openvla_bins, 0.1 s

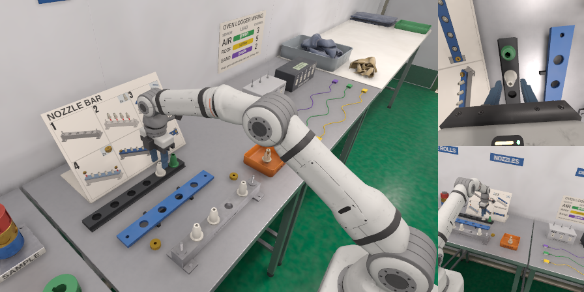R -199 51 967, -4 79 61, 78 41 -48, 40. Base. Camera 716, 4 -79 -61

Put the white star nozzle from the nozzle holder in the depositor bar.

128 134 133 128 128 128 93 128 128 128
